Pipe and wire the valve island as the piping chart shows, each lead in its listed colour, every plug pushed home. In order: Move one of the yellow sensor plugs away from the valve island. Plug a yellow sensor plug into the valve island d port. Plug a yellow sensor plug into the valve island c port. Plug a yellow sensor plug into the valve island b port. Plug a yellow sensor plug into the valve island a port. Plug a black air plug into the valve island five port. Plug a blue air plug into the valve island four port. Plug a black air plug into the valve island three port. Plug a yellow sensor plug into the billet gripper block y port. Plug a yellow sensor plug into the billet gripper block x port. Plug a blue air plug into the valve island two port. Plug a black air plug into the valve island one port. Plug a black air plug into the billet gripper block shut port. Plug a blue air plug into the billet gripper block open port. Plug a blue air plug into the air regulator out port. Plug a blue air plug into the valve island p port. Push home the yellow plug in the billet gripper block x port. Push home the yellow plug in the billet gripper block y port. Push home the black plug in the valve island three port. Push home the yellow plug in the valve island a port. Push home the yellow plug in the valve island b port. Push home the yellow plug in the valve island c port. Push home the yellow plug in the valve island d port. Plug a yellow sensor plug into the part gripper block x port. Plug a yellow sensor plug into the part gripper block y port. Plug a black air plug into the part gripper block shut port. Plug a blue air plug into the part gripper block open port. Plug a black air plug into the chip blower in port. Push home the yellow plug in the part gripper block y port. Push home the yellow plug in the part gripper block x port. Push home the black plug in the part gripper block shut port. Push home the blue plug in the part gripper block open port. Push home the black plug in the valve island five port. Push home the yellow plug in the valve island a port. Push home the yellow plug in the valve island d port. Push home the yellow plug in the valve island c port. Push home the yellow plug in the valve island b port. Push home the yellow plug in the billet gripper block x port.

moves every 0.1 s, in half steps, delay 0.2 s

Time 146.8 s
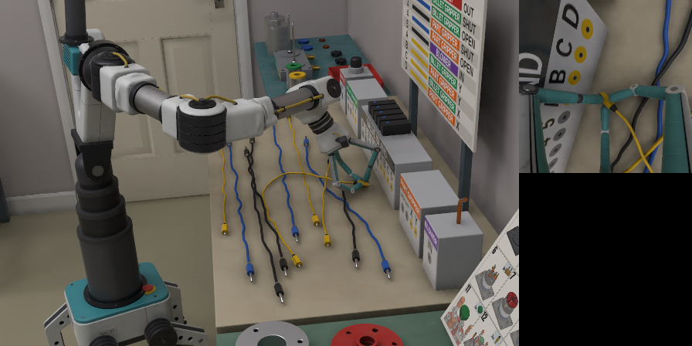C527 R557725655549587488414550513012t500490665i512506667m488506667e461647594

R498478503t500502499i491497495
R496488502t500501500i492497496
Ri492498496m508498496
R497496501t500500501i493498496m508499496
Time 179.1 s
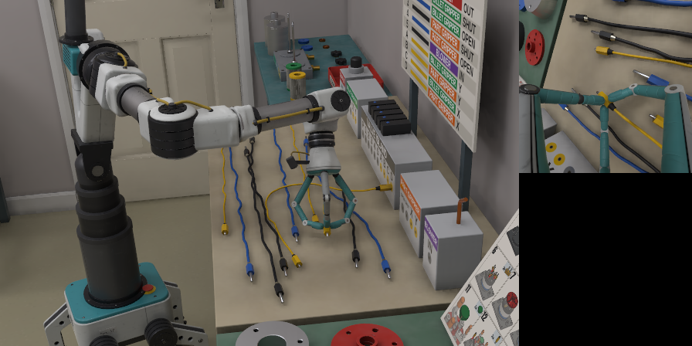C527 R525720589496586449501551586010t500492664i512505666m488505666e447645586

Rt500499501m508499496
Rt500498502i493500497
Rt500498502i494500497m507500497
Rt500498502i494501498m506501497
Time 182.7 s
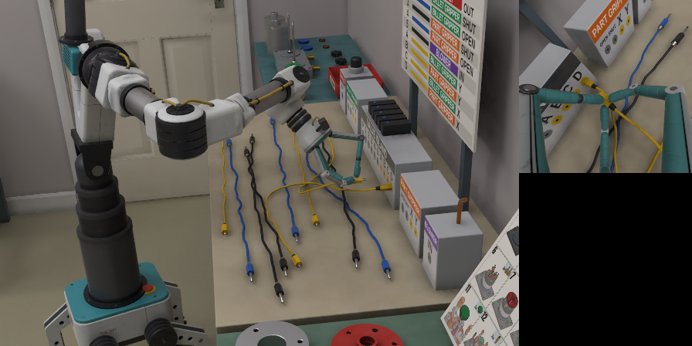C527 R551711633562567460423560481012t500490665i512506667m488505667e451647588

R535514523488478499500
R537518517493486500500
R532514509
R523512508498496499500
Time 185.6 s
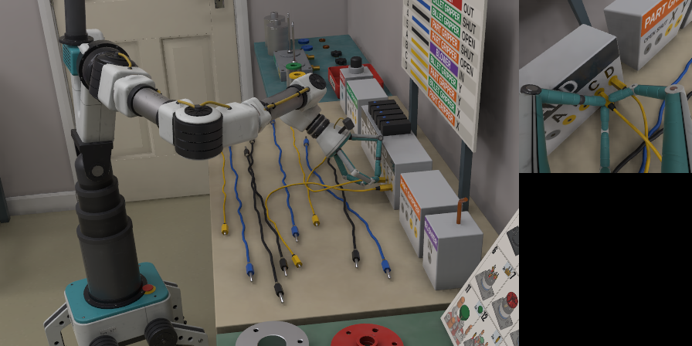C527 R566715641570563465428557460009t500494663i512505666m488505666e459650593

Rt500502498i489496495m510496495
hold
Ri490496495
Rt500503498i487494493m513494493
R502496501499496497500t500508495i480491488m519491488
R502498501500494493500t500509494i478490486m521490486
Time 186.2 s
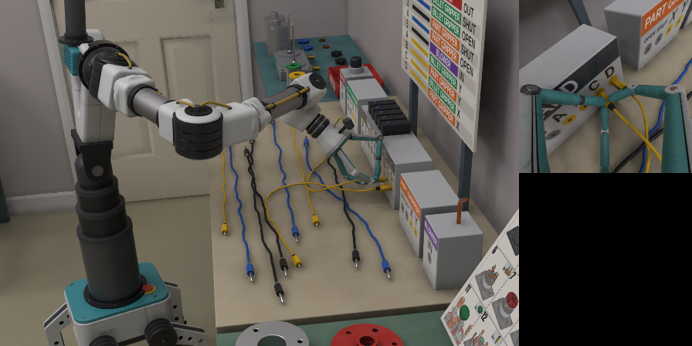C527 R566715641570563465428557460008t500494662i512505666m488505666e459650593

R504498501502492487500
R504500501502490482500t500507497
R503498502501492484500i478489485m522489485
R503498502502492487500t500504499i477489484
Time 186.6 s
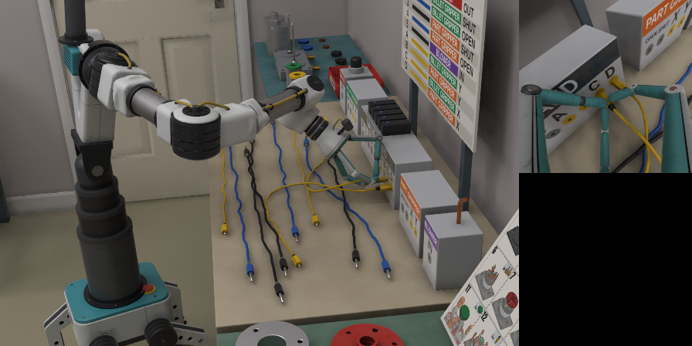C527 R567715641572561467431560458007t500497660i512505666m488505666e457650592

R503498502500496493500t500504500
Rt500503501i478490485
hold
hold
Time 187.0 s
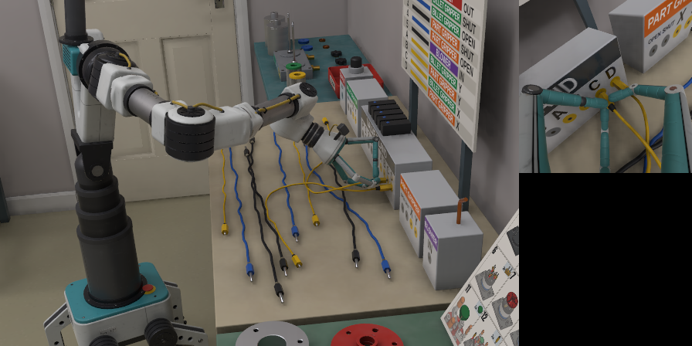C527 R567715641578555471438565456006t500498659i512505666m488505666e454650590

R505496503t500502502i478491485m522490485
R508496503t500502501i477490483m523490483
R512494503t500503501i476490482m524489482
R515494503i475489482m525489481
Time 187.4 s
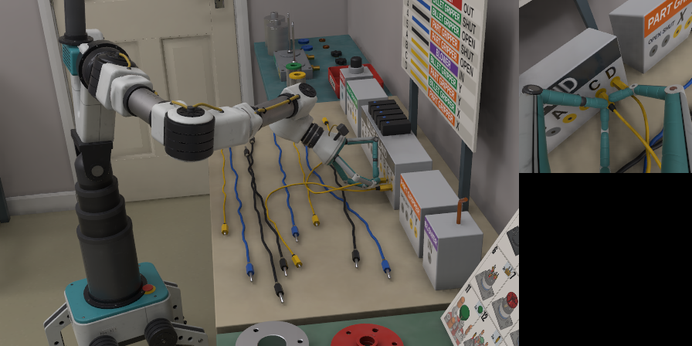C527 R567715641579555471438565456006t500498659i512506666m488505666e454650590

R517494504t500502502
R515494503m525489481
hold
hold
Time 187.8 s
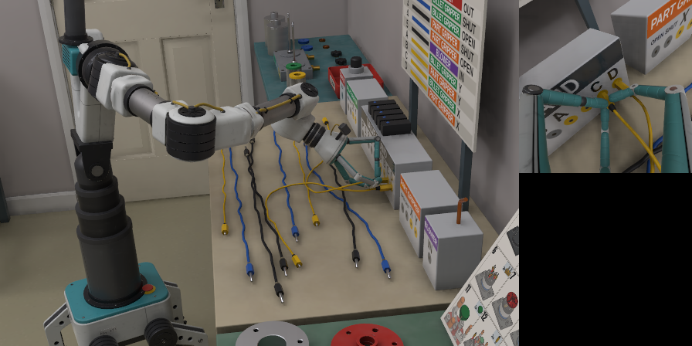C527 R569715641579555471438565456006t500498659i512506666m488506666e455650591

hold
R509494504
Rt500501502i475490481m526489480
R514494504
hold
R515492503t500500504m525490481
R515492503
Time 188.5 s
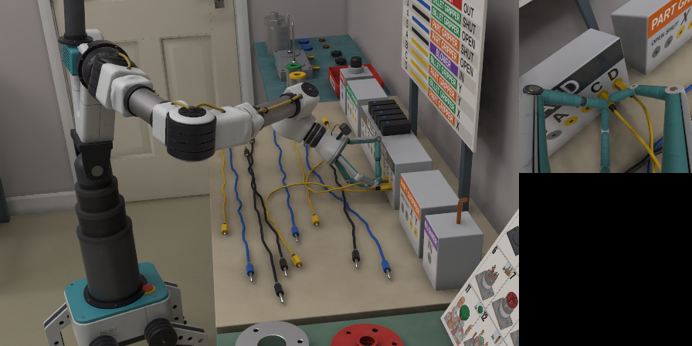C527 R569715641579555471438565456007t500498660i512507666m488506666e455650591

Rt500507495i477487485m522487485
hold
hold
Rt500506496
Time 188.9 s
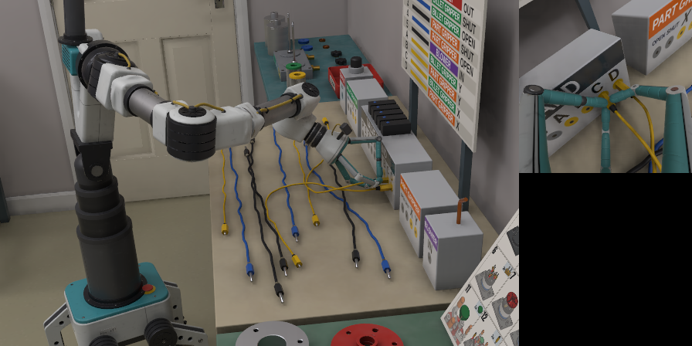C527 R569714641579555471438565456008t500497661i512508666m488507666e456650591

Rt500505498
hold
Rm523488485
Rt500503500i479488486m521489486
R505492503t500501501i481489488m519490488
R503494502t500500501i486492492m514493492
R499494502i495497498m505497498
R494496501t500500499i500500501m500500501
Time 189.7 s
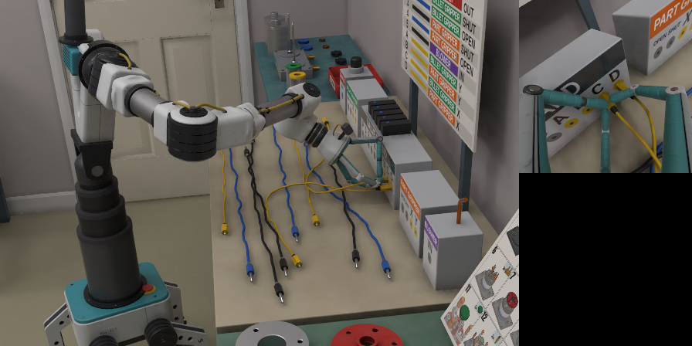C527 R570715641579555471438565456007t500499659i512507666m488507666e456650591

R490498501503502499500t500499500i501501500m499501500
R485500497t500500499i500501500m500501500
R483502496t500499500
R485502497502502501500t500499500i500501500m500501500
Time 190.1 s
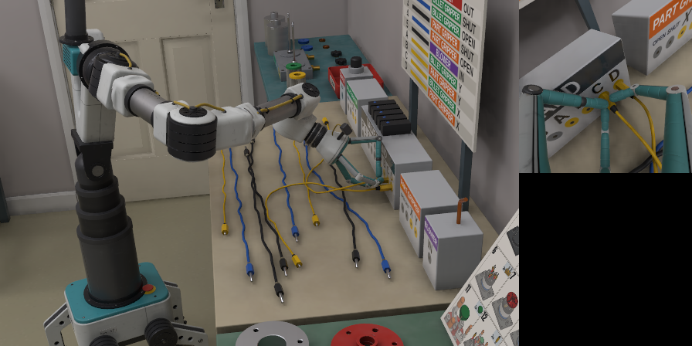C527 R569714641579554471439566457008t500498659i513507667m487506667e455650591

hold
Rm500501499
Ri499501499
Rt500491508i498499500m502499500
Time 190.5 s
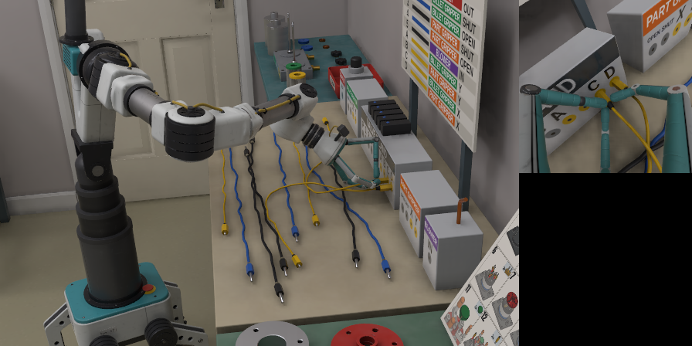C527 R568715641578555471438566458011t500496659i514508667m487507667e454650590

Rt500493507i498499499m502499500
Rt500497505i497497499m504498499
Rt500503499i495497498m505498498
Rt500504499i494497498m505497498
R502496501t500504498m505497497
R503496502
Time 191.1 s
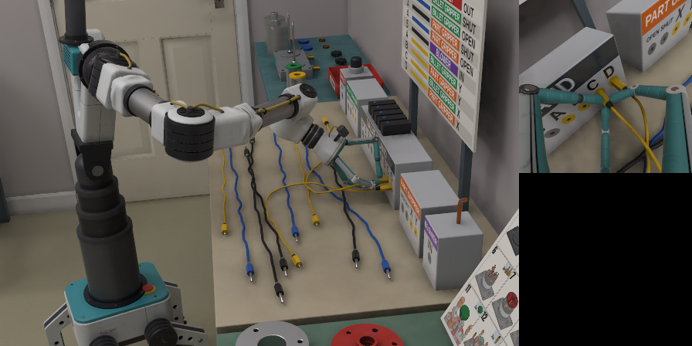C527 R567715641578555471438566458012t500490666i512507666m488506666e454650590

R508498503
R509498504m505497498
R511498502i494496497m506497498
R511498502i493495497m507497498
Ri491496495m508498497
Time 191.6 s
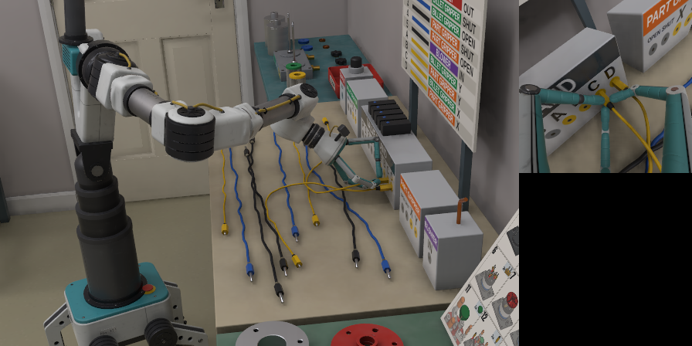C527 R568715641578555471438566458010t500493664i512507666m488506666e455650590

R504498501t500501500i490497495m509497496
Rt500502500i489496495
Rm510496495
Rt500503500i488496494m511496495
Ri487495493m512495494
Rt500503499i486495492m513495493
Rt500504499i485494492m514495493
R502498501i484494491m515494492
R499496502
R497496501t500505498i482493490m516494491
R494494501i482493489m517493490
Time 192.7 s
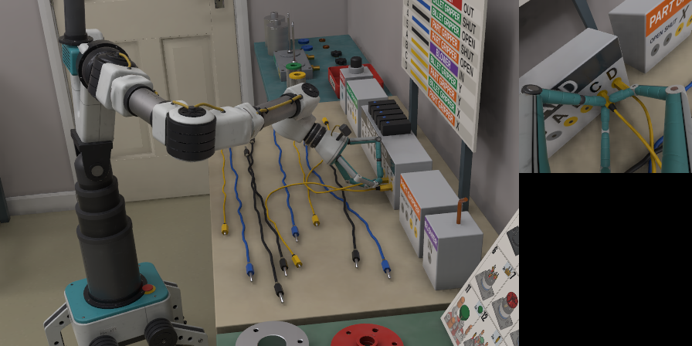C527 R569715641578555471438566458009t500494664i512506666m488506666e455650591

Rt500506497i481493488m518493490
R493496500t500507497i480493488m519493489
Rt500507496i479493487
Rt500508496i479493486m520493487
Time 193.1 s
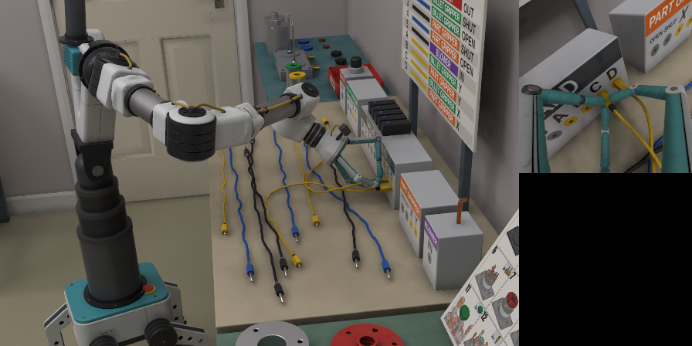C527 R569715641578555471438566458009t500494664i512506666m488506666e455650590

Ri478492485m521492486
Ri477492484m522492485
Rt500508496i476492484m523492485
Rt500509496
R494496501t500506497i478493485m521493487
Rt500504498i484495490m515495491
R492496502t500501499i494498497m506498497
R489494502t500499500i500500501m500500501
R475486505t500498500i501501500m499501500
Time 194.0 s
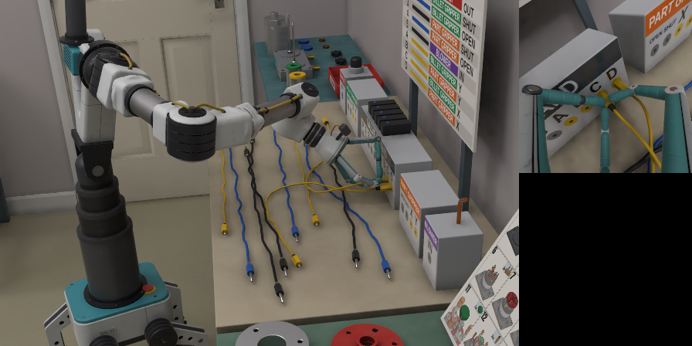C527 R569715641578555471438566458008t500495664i512506667m488506666e455650590

R458474508t500499501i500501500m500501500
R440454510t500499500i500501499m500501499
R430440511t500493501i503502500m497502500
R434438509t500489502i506504500m495504500
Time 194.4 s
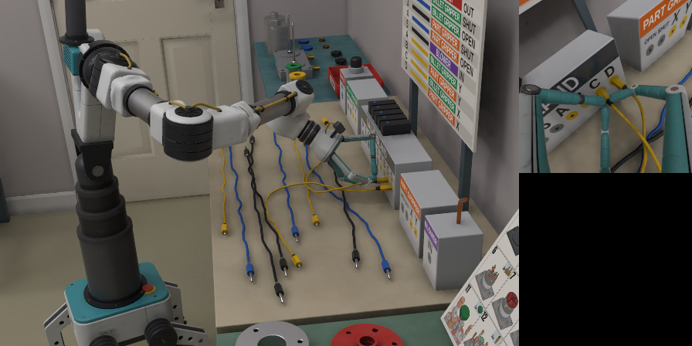C527 R564712642578555471438566458011t500493664i513506667m487506667e453649589

R446450505t500489503i504503501m496503501
R469468503
R484484502
Rt500499501
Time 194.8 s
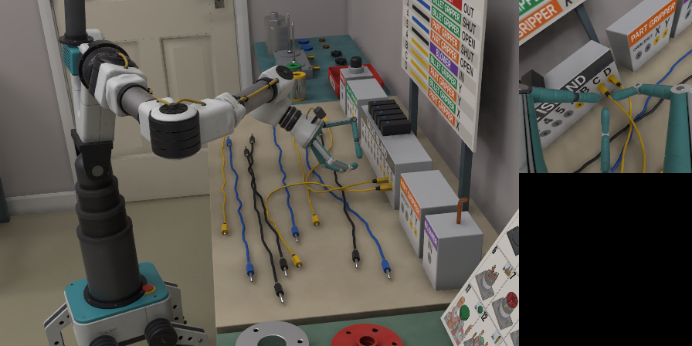C527 R554703643578555471438566458025t500482666i517510667m483510667e448646586

hold
hold
R496498514500496500500t500498500i501501500m499501500
R491500528502492501500
R487502552504484505500
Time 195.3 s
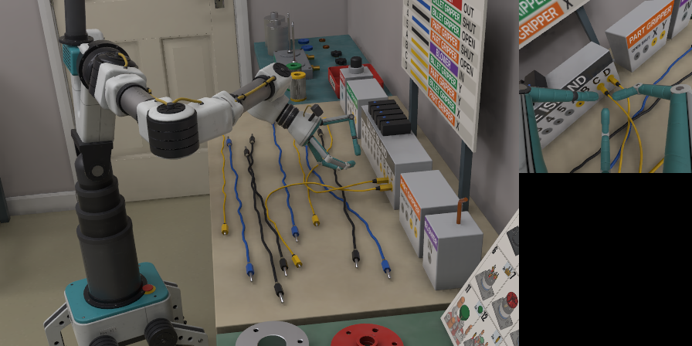C527 R553702643578555471438566458027t500480667i517510668m483510668e447645585

R483504573504476508500
R476506597508468510500
R470510613509464511500
R469510621511460512500
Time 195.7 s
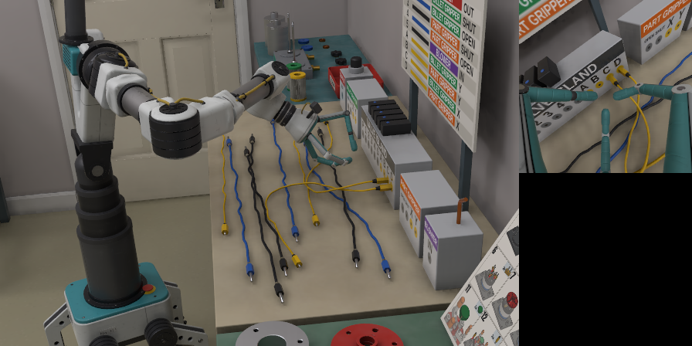C527 R551703653579558480440565453030t500478667i518511668m482511668e448646586

R467512625510460514500
R465508624510460514500
R460508625510460514500
R452506622507458514500e530506520
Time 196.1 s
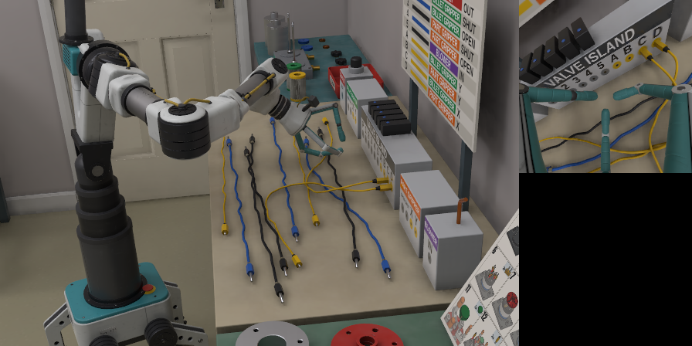C527 R545706676576565502447564444030t500478667i518511668m482511668e452647588

R445504622506458516500
R436502621504458515500
R429502621504460515500
R425502619503460517500
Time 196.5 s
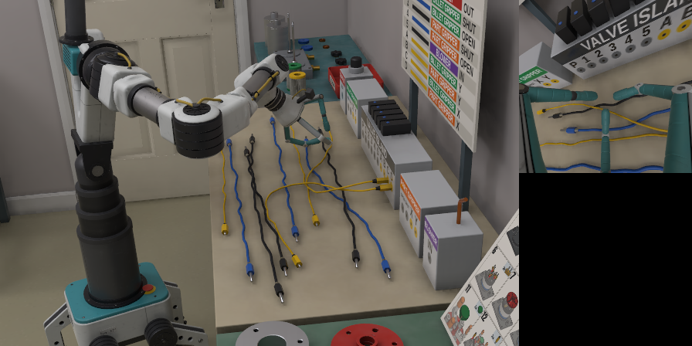C527 R536708699567571522457562434030t500478667i518511668m482511668e459649593

R424502620503460517500
R424502617503460517500e548514547
R418504611502462516500e547514548
R413504601500464514500e545512552
